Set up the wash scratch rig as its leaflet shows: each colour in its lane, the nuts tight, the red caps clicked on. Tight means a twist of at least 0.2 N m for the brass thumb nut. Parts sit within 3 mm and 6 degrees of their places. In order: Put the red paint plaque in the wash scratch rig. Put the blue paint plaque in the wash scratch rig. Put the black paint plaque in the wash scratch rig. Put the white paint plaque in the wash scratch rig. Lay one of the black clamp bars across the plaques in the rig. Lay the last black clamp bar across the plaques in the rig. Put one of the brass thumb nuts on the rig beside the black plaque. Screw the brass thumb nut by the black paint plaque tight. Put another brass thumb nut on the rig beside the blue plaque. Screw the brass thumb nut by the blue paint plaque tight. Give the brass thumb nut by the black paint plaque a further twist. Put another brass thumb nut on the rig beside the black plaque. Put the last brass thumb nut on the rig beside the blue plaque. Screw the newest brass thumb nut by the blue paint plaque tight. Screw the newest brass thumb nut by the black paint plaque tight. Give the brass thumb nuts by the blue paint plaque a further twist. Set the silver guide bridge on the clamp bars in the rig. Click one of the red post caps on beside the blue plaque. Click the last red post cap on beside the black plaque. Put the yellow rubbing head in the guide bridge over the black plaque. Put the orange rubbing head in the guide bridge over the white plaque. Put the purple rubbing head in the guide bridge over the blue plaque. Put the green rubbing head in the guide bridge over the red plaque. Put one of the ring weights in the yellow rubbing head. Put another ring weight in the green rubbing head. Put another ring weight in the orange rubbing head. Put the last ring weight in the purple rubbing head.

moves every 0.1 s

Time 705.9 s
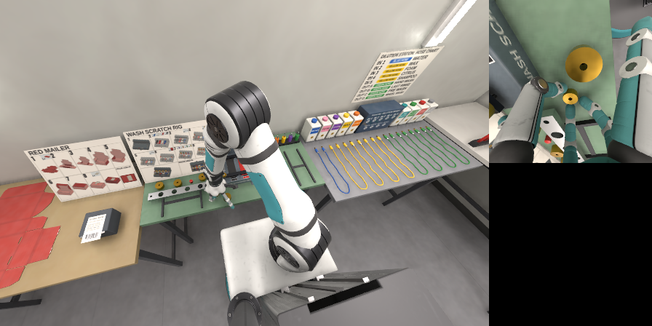C555 R464706346491599507415496448031t500477646i613463629m514519646r486519646l389464631e499551313 E486554

hold
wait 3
R501500500t500503500m498497500r502498500
R501501500t500505500m497496500r503496500
R500501500m497496500
Rt500504500m497496500r503496500
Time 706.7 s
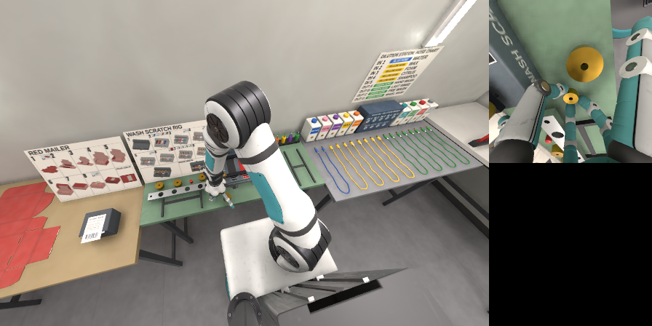C555 R464706346491599507415496448025t500480647i613463629m512517647r488516647l389464631e499551313 E486554

Rt500502499m498498499r501498499
Rt500506497i498501502m496495497r503496497l501500500
Rt500510494i494502505m494493495r505493495l504501503
Rt500511494i494502506m494493495r506493495l506502505
R501500500i494502505m494492495l506502504
R501493500i494502505r506493496l504501503
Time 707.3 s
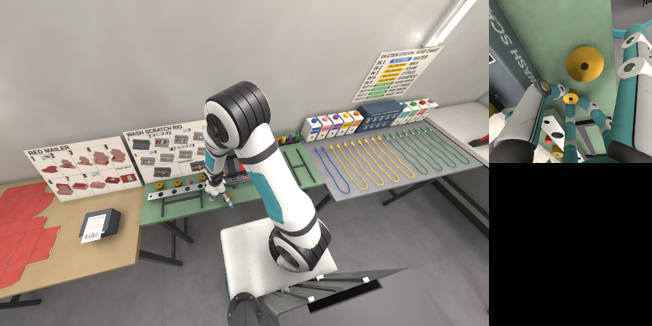C555 R464707346491599507415496448022t500482646i607465634m512516646r488515646l398467638e499551313 E486554

R501484499i494502505
R501474499i494502505
R502467500i494502504l499500499
R509462504500501500500i497501502
R517463508499502500500
